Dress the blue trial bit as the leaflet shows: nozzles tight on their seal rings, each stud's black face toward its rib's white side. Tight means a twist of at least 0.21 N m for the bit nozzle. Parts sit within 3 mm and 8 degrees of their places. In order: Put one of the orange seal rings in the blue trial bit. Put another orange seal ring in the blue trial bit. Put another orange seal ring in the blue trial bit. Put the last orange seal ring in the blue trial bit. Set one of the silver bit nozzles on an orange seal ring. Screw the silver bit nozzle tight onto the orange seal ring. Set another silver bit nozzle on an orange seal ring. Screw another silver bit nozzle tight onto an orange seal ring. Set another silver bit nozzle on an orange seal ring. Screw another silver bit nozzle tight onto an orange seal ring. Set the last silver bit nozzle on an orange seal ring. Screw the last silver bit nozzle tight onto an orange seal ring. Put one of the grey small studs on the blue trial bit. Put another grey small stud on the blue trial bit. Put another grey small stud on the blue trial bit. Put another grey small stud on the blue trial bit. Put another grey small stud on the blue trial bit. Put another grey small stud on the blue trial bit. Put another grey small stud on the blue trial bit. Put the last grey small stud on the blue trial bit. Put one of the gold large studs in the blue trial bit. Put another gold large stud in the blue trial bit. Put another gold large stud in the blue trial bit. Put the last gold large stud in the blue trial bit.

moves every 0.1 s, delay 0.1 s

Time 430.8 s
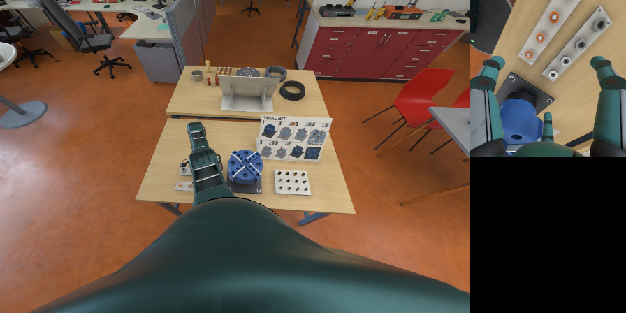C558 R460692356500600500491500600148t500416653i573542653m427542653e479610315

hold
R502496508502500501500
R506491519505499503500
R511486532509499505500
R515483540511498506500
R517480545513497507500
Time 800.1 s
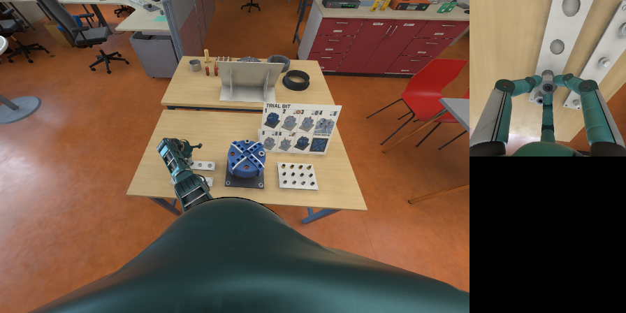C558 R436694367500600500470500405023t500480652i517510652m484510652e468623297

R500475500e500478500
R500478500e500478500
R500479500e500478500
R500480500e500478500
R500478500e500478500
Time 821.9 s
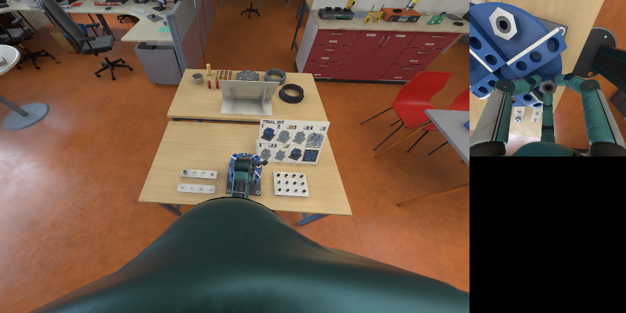C558 R517691341500600500463500407025t500480652i519511652m483510652e503646260

R501499500500516500500
R500499500500518500500
R500498500500519500500
R500498500500519500500
R500498500500519500500
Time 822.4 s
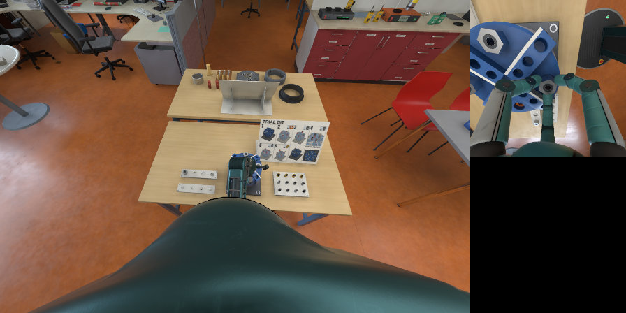C558 R516691341500600500436500423025t500480652i519511652m483510652e502646263

R500499500500519500500
R500499500500518500500
R500499500500518500500
R500499500500519500500
R500500500499519500500
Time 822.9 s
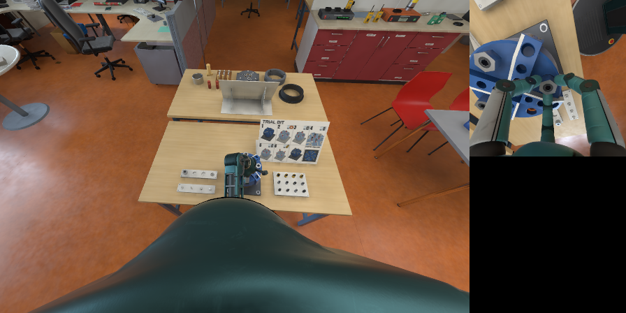C558 R517691342500600501414500448025t500480652i519511652m483510652e501645267

R500500500499518500500
R500499500500518500500
R500499500500518500500
R500500500500519500500
R500500500500519500500
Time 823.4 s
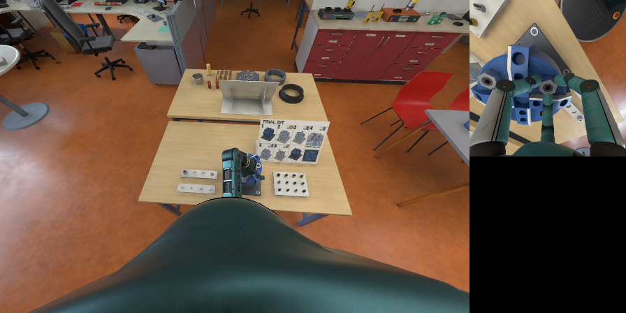C558 R517691342500600501402500479024t500480652i519511652m483510652e501643272

R500500500499518500500
R500500500499518500500
R500499500500519500500
R500499500500518500500
R499500500500515500500
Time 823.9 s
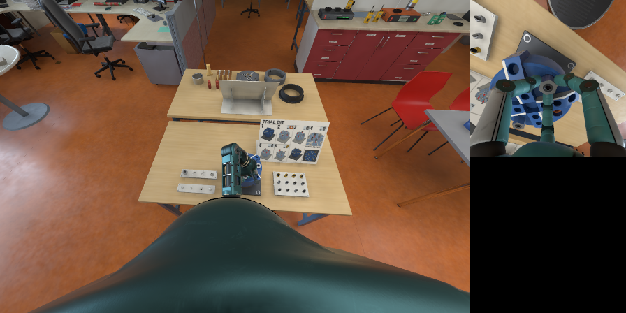C558 R517691342500600500401500511024t500480652i519511652m483510652e501642278

R499500500500512500500
R499499500500509500500
R499499500499506500500
hold
R499499500500501500500
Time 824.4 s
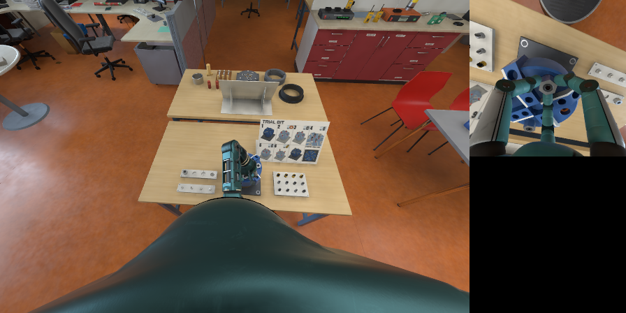C558 R517691342500600500403500525024t500480652i518511652m483510652e500641280

hold
hold
R499498500t500511495i487492494m513492493
R499497500500499500500t500504498i495497498m505497498
R499495500500495500500t500499500i501500500m499500500
R499494500500490500500t500499500
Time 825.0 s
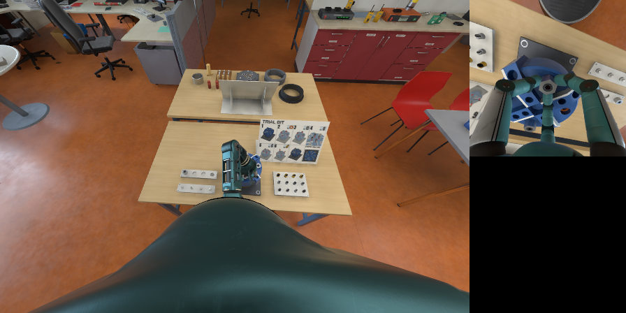C558 R516691341500600500403500525026t500479652i519511652m482510652e500641280

R500495500500486500500t500499500i501501500m498501500
R500498500500483500500t500498500i502501500m498501500
R500500500500481500500t500497500i503502500m496502500
R500500499500481500500t500496500
R500500499500481500500m497502500
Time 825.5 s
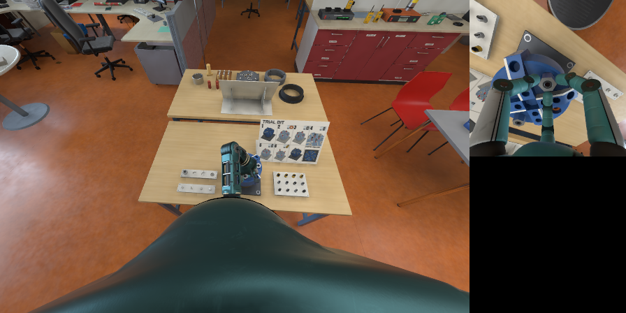C558 R517689342500600500400500497033t500475653i522513652m479512652e501642276

R500500499500481500500i501501500
R501500500501481500500m498501501
R501500500501481500500
R500500500500481500500
R500500500500481500500
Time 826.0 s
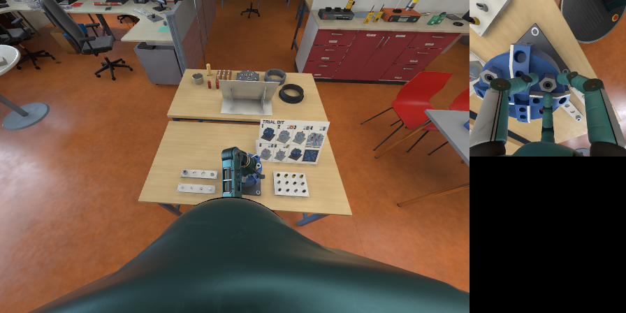C558 R517689342500600500407500464038t500473652i523514652m476514653e501644270

R500501500500482500500
R500500500500482500500i501500500
R500500499500481500500
R500500499501481501500
R500500500501481501500
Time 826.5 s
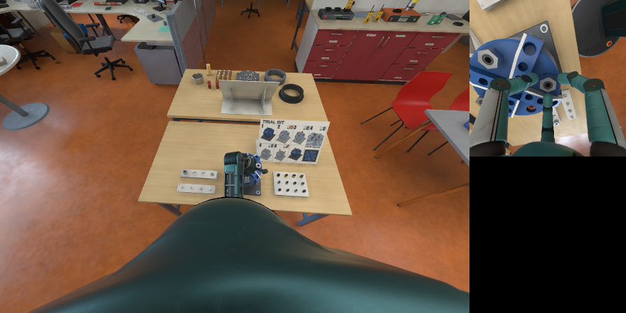C558 R517689342500600500424500435038t500473652i524514652m476514653e502645265

R500500500500481500500
R500500501500481500500
R500500500500482500500
R500501500500482500500
R500502500500482500500
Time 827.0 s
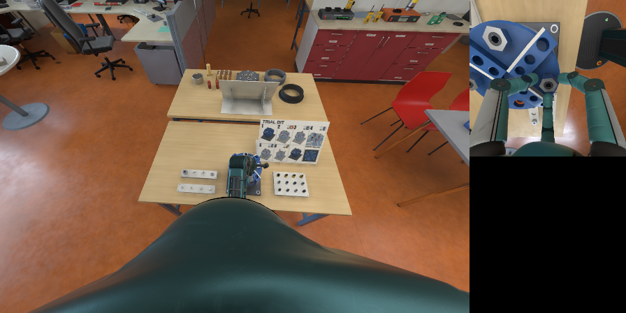C558 R516689342500600500447500415039t500473652i524514652m476514653e502646262

R500503500500486500500
R500503500501491500500
R499503499500495500500
R500502499500497500500
hold
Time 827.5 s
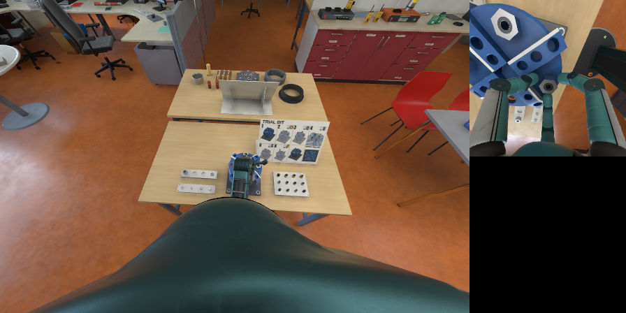C558 R516691342500600500466500406039t500473652i524514652m476514653e503646260

hold
hold
Rt500505500i496498500m505497500
hold
Rt500505500i496498500m505497500
Rt500505500i496498500m505497500
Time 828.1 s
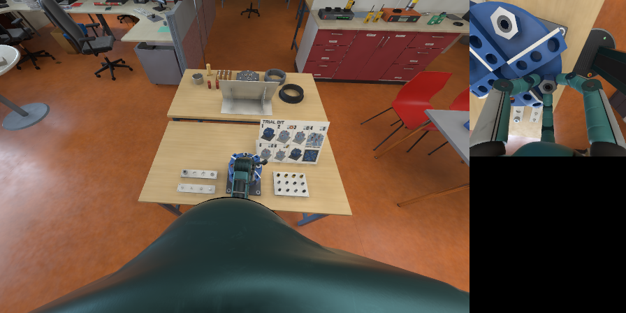C558 R516691341500600500467500406029t500478653i521512652m481511653e503646260

Rt500505500i496498500m505497500
Rt500500499i496498500m505497499
R500501500500502500500t500504498i496498498m505497497
R500501500500505500500t500510495i489494494m512493493
R500500501500510500500t500513495i487492493m514492492
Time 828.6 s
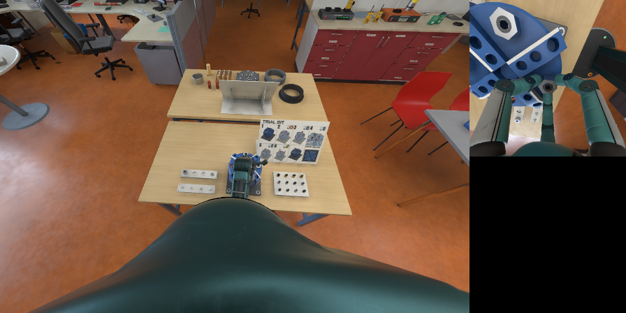C558 R516691341500600500465500406025t500479652i518511652m483510653e503646260

R500499501500515500500
R500499501500517500500m514492493
R500499501500518500500
R500499500500519500500t500512495i487492493m515491492
R500500500500519500500i486492493
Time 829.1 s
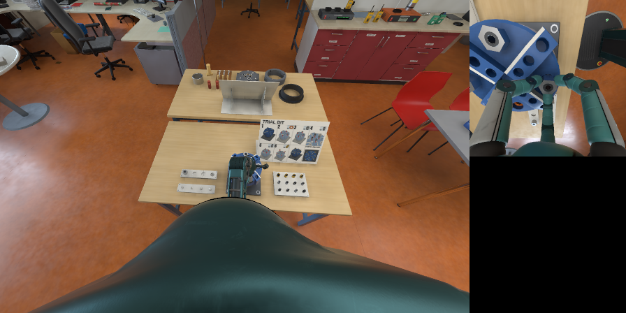C558 R516691342500600500439500421023t500480652i518510652m484509652e502646263

R500500500500518500500
R500499500500518500500t500513494m516491491
R500499500500519500500i485491492
R500499500500519500500m516490491
R500499500500518500500m517490491
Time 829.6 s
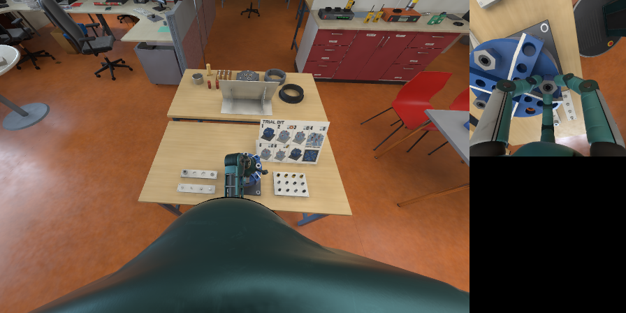C558 R517691342500600500416500445023t500480652i518510652m484509652e501645266

R500499500500518500500t500514494i484490491m517490490
R500499500500519500500
R500499500499519500500m518489490
R499499500499518500500i483490491
R499499500500518500500t500515493m518489489
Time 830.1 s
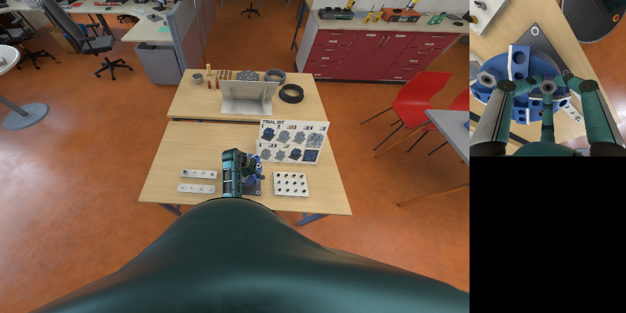C558 R517691342500600500403500475023t500480652i518510652m484509652e501644272

R500499500500518500500i482489490m519489489
R500499500500519500500
R499499500500519500500
R499500501500518500500
R500500500499517500500
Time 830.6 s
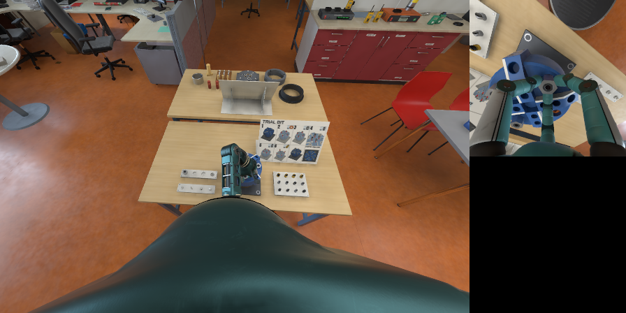C558 R517691342500600501400500508022t500480652i518510652m484509652e501642277

R500500500500514501500
R500500500500510501500
R500500500500507500500
R500499500499505500500
hold
